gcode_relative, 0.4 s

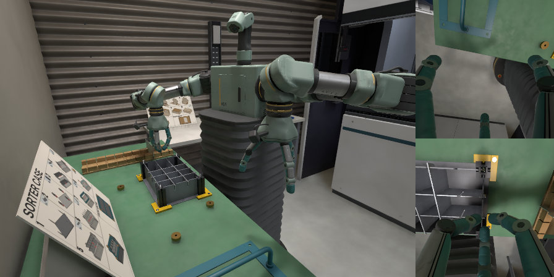R 386 -155 122, 0 1 -100, -63 -78 -1, 14, tips 0 -15 147, 13 7 147, -13 8 147. L 350 400 202, 0 0 -100, 50 -86 0, 142, tips 0 82 147, 71 -41 147, -71 -41 147. Base. Camera 816 700 472, -60 -73 -32, -77 64 -3

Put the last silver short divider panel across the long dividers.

T1 G91 G1 X-14.6 Y-57.9 Z2.2 A-0.3 B-0.5 C-16.0 S14.3
